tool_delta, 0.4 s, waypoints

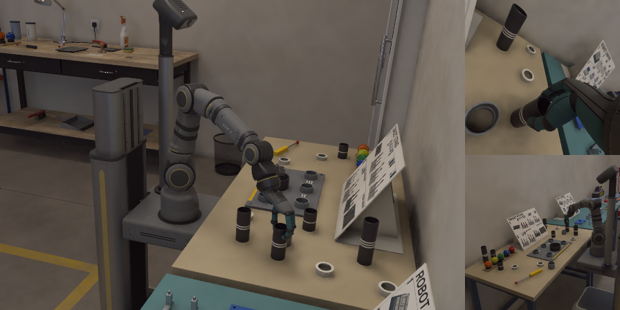R 161 619 1072, 0 100 0, 56 0 -83, 35, tips 13 15 105, 18 63 105, 3 63 106. Base. Camera 701, 2 36 93, 100 -5 0

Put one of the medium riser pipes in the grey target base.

R501500477500500500484t501516497i499493498m500495498 B500500500
